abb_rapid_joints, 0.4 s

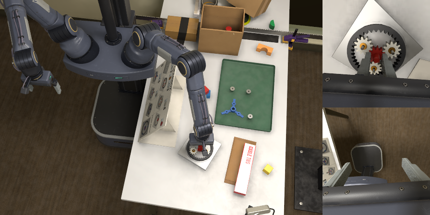R joints -14 11 5 95 -20 81 24, 409 -176 439, 0 0 -100, 0 -100 0, 110. L joints 36 53 -7 82 -18 34 -17, 439 494 49, 0 0 -100, 15 -99 0, 23. Torso joints 584. Base. Camera 1100 454 1792, -44 -9 -90, -13 99 -4
T_ROB_R: MoveAbsJ [-13.8,11.3,5.2,95.3,-20.2,80.8,23.5], vmax, fine, tool0;
T_ROB_R: g_MoveTo 110.0;
T_ROB_L: MoveAbsJ [35.7,53.1,-6.8,81.5,-17.9,34.0,-16.9], vmax, fine, tool0;
T_ROB_L: g_MoveTo 22.8;
Set_torso [584.5];
Set_base [0.0,0.0,0.0];

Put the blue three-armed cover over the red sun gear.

T_ROB_L: MoveAbsJ [37.3,46.9,-6.3,85.4,-17.8,35.8,-19.3], vmax, fine, tool0;
T_ROB_L: g_MoveTo 39.8;
Set_base [0.0,0.1,0.0];
